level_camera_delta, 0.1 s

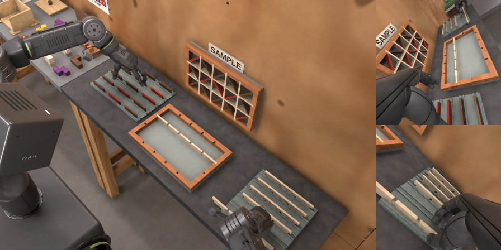R 176 951 417, 0 100 -1, 70 1 71, 17, tips 13 24 104, 19 53 105, 5 54 106, -9 33 55, -17 33 50. L -191 852 886, 0 100 0, -97 0 26, 81, tips 13 11 103, 20 -89 104, 6 -90 105, -8 -33 56, -18 -33 50. Base. Camera 995, 0 78 63, 100 0 0

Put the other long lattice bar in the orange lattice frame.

R500499501500500500501t500500500i500500500m500499500r500500500l500500500 L500500500t500500500i500500500r500500500l500500500 B500500500
